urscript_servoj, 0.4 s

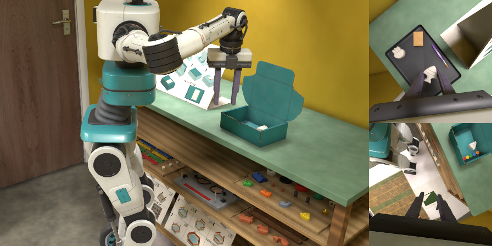R joints 120 76 -103 123 108 -96 -42, 346 -307 260, 0 9 -100, 100 1 0, 43. L joints 103 124 -108 75 92 -74 -42, 132 746 79, 18 2 -98, 11 -99 0, 43. Torso joints 376. Base. Camera 85 -1538 722, 10 91 -40, 99 -9 4
servoj([2.0988, 1.3185, -1.8049, 2.1547, 1.8934, -1.6672, -0.7275]) # right
rq_move(168) # right
servoj([1.7970, 2.1593, -1.8816, 1.3100, 1.6002, -1.2866, -0.7393]) # left
rq_move(170) # left
set_torso([0.376])
set_base([0.000, 0.000, 0.0000])

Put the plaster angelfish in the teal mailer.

servoj([2.0988, 1.3237, -1.8049, 2.1556, 1.8929, -1.6675, -0.7312]) # right
servoj([1.7440, 2.2018, -1.8057, 1.4153, 1.5881, -1.3321, -0.6607]) # left
rq_move(181) # left
set_base([0.000, 0.000, -0.0001])
